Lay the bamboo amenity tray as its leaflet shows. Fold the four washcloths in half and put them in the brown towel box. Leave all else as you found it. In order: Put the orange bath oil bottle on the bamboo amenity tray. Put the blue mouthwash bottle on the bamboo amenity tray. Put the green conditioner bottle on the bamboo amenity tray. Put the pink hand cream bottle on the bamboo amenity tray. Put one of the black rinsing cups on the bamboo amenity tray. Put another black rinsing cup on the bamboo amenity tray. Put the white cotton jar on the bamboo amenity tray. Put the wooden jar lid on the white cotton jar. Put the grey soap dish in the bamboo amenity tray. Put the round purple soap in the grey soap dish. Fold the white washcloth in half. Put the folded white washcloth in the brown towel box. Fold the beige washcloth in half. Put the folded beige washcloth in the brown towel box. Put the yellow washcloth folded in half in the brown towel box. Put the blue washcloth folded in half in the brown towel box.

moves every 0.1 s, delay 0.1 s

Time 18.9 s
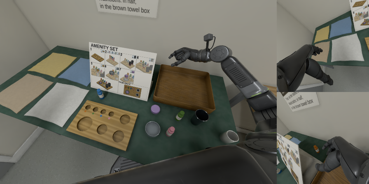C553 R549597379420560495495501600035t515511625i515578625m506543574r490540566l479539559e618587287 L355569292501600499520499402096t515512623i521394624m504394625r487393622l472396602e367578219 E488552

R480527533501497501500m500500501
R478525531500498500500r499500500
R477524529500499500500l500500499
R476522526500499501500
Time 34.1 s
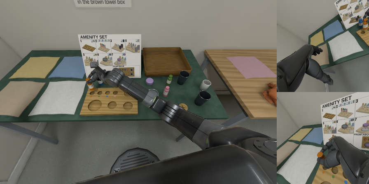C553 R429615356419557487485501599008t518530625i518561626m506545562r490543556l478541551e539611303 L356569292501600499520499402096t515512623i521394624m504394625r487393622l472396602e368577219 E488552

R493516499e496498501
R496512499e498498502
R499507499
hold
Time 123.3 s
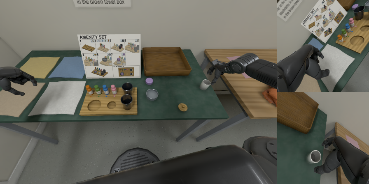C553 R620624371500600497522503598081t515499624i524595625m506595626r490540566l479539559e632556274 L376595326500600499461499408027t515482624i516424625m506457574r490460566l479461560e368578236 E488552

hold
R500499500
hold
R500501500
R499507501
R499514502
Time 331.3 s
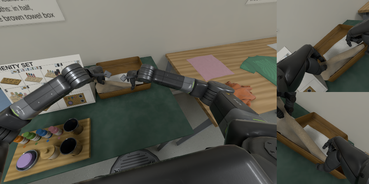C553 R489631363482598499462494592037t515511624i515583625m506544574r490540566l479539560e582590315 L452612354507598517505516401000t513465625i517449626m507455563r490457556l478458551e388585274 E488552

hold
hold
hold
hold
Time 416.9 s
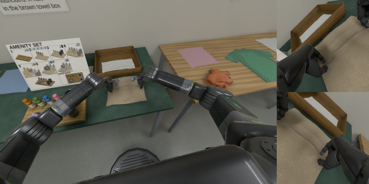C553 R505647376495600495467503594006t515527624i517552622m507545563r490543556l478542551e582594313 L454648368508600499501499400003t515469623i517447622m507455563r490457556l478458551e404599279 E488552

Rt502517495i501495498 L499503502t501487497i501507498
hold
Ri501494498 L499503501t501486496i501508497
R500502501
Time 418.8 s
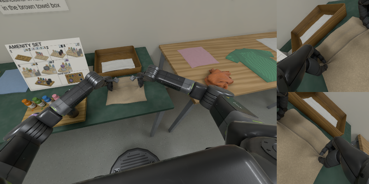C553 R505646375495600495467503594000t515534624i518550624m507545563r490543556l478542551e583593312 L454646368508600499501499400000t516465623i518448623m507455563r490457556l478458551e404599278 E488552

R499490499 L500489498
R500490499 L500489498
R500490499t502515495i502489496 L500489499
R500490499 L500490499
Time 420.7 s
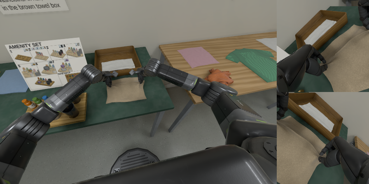C553 R505636375495600496467503594000t515535624i517551624m507545563r490543556l478542551e584590314 L454636368508600499501499400000t516465623i518448623m507455563r490457556l478458551e403595280 E488552

hold
hold
R500495499 L500496499
R500492500 L500493499
R501488500501500501500 L500489499
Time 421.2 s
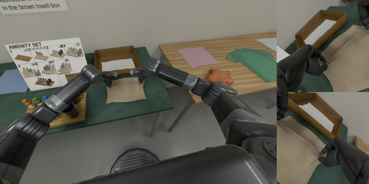C553 R505635375495600496467503594000t515535624i517551624m507545563r490543556l478542551e584590314 L454635368508600499501499400000t516465623i518448623m507455563r490457556l478458551e403595280 E488552

R501486500 L500488498
R501484499 L500485497501500500500
R501482499502500500500 L500483497502500500500
R501480498502500501500 L500480498502500500500
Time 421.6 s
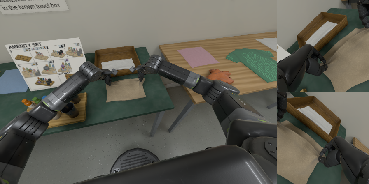C553 R505630375494600496467501595000t515535624i517551624m507545563r490543556l478542551e585588314 L454631367509600500501500400000t516465623i518448623m507455563r490457556l478458551e402594281 E488552

R500478498503500501500 L500479499502500500500
R500476498503500501500 L500477500503500500500
R500475499503500501500e504489504 L499476499503500501500
R499473499504500502500 L499475498504499501500e494490503
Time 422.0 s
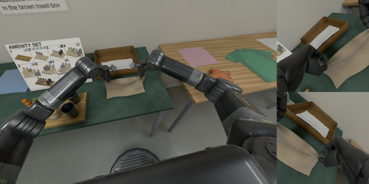C553 R506621375493600501467497594000t515535624i517551624m507545563r490543556l478542551e586586315 L454622367508600503501503400000t516465623i518448624m507455563r490457556l478458551e401592281 E488552

R498473499504500502500 L499474498505499500500i501510496
R497473500505499502500 L498475499505499500500t501486496
R496474502506498502500 L497475500506499500500
R496475504507498502500 L496476500506498500500
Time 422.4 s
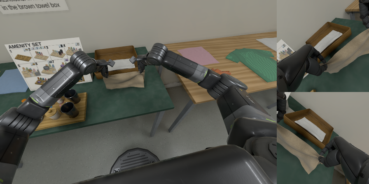C553 R505611376490599507467490594000t515535624i517551624m507545563r490543556l478542551e588582316 L453612368508599510502510401000t515465624i517448624m507455563r490457556l478458551e399588282 E488552

R496476506507498502500 L496475500507498500500i502511496
R495478507507498502500t502516495 L494477502507498500500t502486495i502512495
R494480507506498503500 L493479503507499500500
R494482507506499503500 L493482505507499501500t501486495
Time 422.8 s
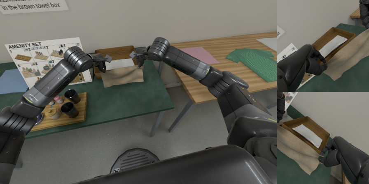C553 R503602379487598516465480591000t515535624i517551624m507545563r490543556l478542551e587580317 L451603369507598520505519402000t515464624i518447624m507455563r490457556l478458551e397586282 E488552

R494484508506499502500t502516494 L494484506506499501500
R493487509505499502500i502486494 L495487508506499500500
R493489510505499502500 L495488509505499500500
R494490511504499502500 L494490509505499500500
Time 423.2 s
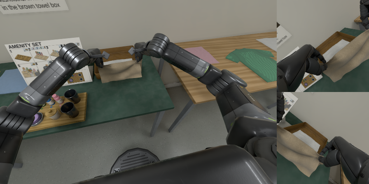C553 R500596384483596524464472589000t514535624i517551624m507545563r490543556l478542551e585579319 L449597373506596529506528404000t515464624i517447624m507455563r490457556l478458551e396585282 E488552

R494490510504499501500 L494490509504499500500
R494492509504500501500 L494491508504499501500
R495493508504500501500 L495492507504499501500
R496495507503499502500 L496493506504500500500
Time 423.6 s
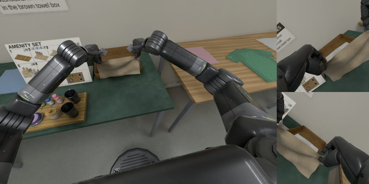C553 R497593388481594528464467587000t514535624i517551625m507545563r490543556l478542551e583578319 L447594377505594533507533406000t515464624i517447624m507455563r490457556l478458551e396584282 E488552

R497496506 L496494505503500500500
R498497503
R499498501501500500500
L500499499
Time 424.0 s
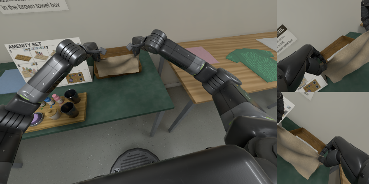C553 R496592391480593529463465586000t514535624i517551625m507545563r490543556l478542551e582578320 L445592379505593536507536407000t515464624i517447624m507455563r490457556l478458551e396584282 E488552

hold
hold
hold
hold
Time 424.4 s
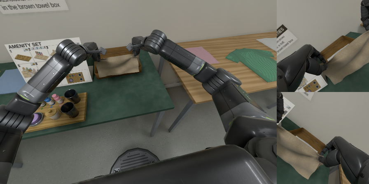C553 R496592391480593530464464586000t514535624i517551625m507545563r490543556l478542551e582578320 L445592379505593536507536407000t515464624i517447624m507455563r490457556l478458551e396584282 E488552

hold
hold
hold
hold
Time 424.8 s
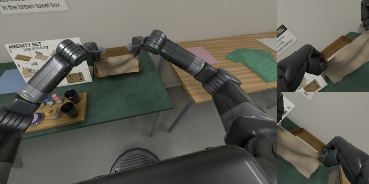C553 R496592391480593530464464586000t514535624i517551625m507545563r490543556l478542551e582578320 L445592379505593536507536407000t515464624i517447624m507455563r490457556l478458551e396584282 E488552

hold
hold
hold
hold
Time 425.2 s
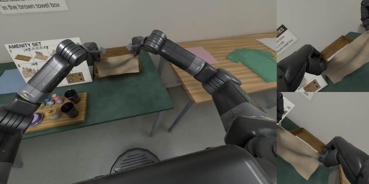C553 R496592391480593530464464586000t515535624i517551625m507545563r490543556l478542551e582578320 L445592379505593536507536407000t515464624i517447624m507455563r490457556l478458551e396584282 E488552

hold
B501500500
B507501499
B519503498
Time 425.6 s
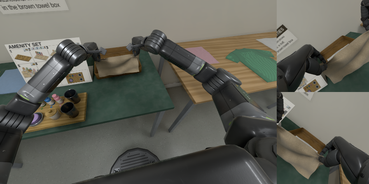C553 R496592391480593530464464586000t515535624i517551625m507545563r490543556l478542551e582578320 L445592379505593536507536407000t515464624i517447624m507455563r490457556l478458551e396584282 E488552

B532505497
B541507497
B548508496
B551508495
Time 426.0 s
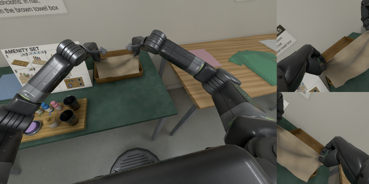C553 R496592391480593530464464586000t515535624i517551625m507545563r490543556l478542551e582579318 L445592380505593536507536407000t515464624i517447624m507455563r490457556l478458551e397584280 E488552

B550508495
B545508496
B537506497
B527504498
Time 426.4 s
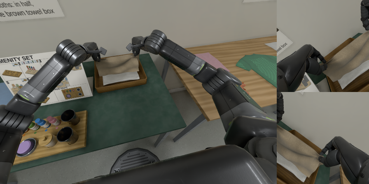C553 R496592390480593530464465586000t515535624i517551625m507545563r490543556l478542551e583578317 L445593378505593536507536407000t515464624i517447624m507455563r490457556l478458551e397584279 E488552

B515502499
hold
hold
hold
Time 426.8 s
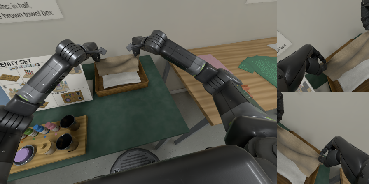C553 R497592390480593530464464586000t514535624i517551625m507545563r490543556l478542551e583578319 L446592378505593536507536407000t515464624i517447624m507455563r490457556l478458551e396584281 E488552

hold
hold
hold
hold
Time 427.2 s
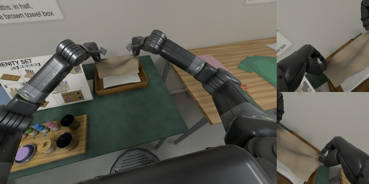C553 R496592391480593530464465586000t515535624i517551625m507545563r490543556l478542551e582578320 L445592379505593536507536407000t515464624i517447624m507455563r490457556l478458551e396584282 E488552

hold
hold
hold
hold
